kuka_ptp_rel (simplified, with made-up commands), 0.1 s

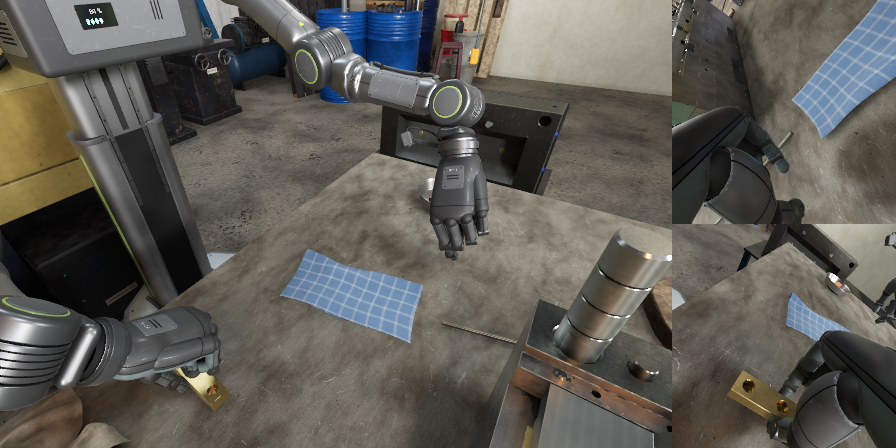R joints 26 25 74 62 -96 -81, 616 -322 48, 0 0 -100, 5 100 0, 10, tips 18 37 147, 18 75 149, 8 54 75, -12 51 67, -26 50 61. L joints 58 4 35 31 -66 -80, 850 110 99, 27 23 -94, -20 96 18, 19, tips 18 -30 148, 18 -82 149, 7 -51 88, -12 -48 79, -26 -46 71. Torso joints 809. Camera 951 -414 515, -47 65 -60, 82 57 -2

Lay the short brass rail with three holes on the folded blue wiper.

R: PTP_REL {A1 0.92, A2 -1.95, A3 -0.37, A4 -1.32, A5 0.02, A6 0.19}
R: GRIP(0.0)
L: PTP_REL {A1 -0.02, A2 -0.02, A3 0.07, A4 -0.04, A5 -0.04, A6 0.04}
L: GRIP(19.4)
